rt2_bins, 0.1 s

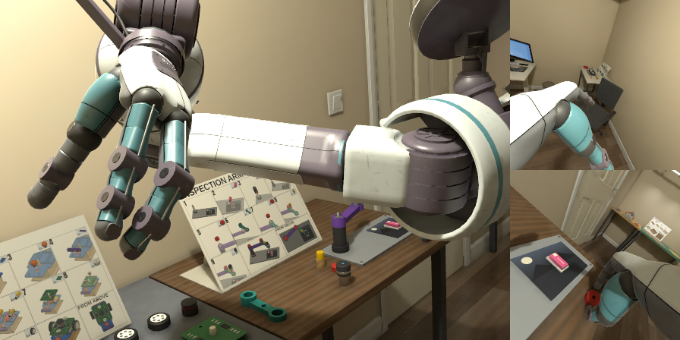R 530 -363 23, 1 -1 -100, 37 -93 1, 24, tips 21 28 153, 22 89 154, 8 54 92. L -48 818 583, -8 71 -70, 99 10 0, 119, tips 21 14 152, 30 -130 154, 6 -130 154. Base. Camera -489 947 720, 79 -55 -27, -59 -80 -10

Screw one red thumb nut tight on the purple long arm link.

0 128 128 127 128 128 128 197 128 126 129 128 130 129 128 128 128 128 128 128 128 128 128 0 128 128 128 128 128 128 128 128 128 128 128 128
